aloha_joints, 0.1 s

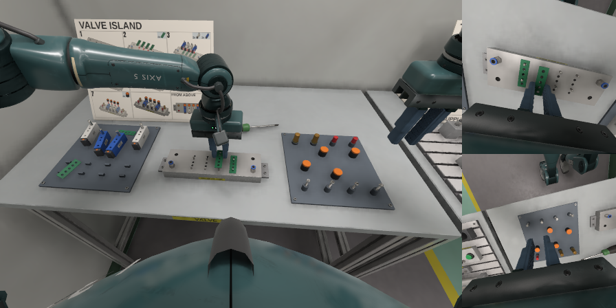R joints 138 68 -121 119 -69 95 -129, 363 -306 192, 0 0 -100, 7 100 0, 20. L joints 100 18 -106 94 -82 76 -111, 454 29 49, 2 -1 -100, 8 100 -1, 17. Torso joints 359. Base. Head 0 48. Camera 108 0 429, 67 0 -74, 0 -100 0
[1.743, 0.313, -1.850, 1.632, -1.430, 1.322, -1.942, 0.15, 2.400, 1.192, -2.105, 2.072, -1.202, 1.656, -2.258, 0.18, 0.359, 0.000, 0.000, 0.000, 0.000, 0.838]

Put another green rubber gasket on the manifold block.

[1.740, 0.313, -1.853, 1.636, -1.434, 1.318, -1.938, 0.11, 2.400, 1.192, -2.105, 2.072, -1.202, 1.656, -2.258, 0.18, 0.359, 0.000, 0.000, 0.000, 0.000, 0.838]
